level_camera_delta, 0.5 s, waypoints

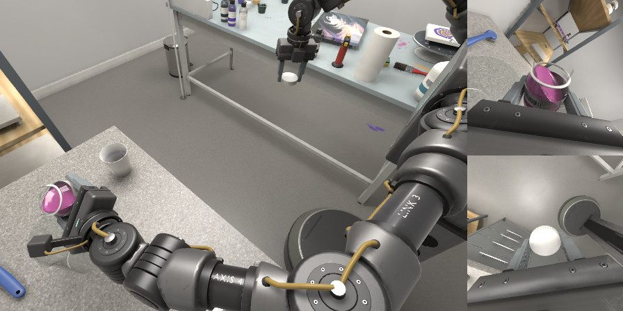R 200 454 720, 0 100 0, 100 0 3, 56. L -325 442 252, -77 20 60, 36 -64 68, 67. Camera 652, 2 77 64, 100 -3 0

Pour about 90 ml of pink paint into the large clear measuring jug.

R500500500500500500494 L497503505519500490492
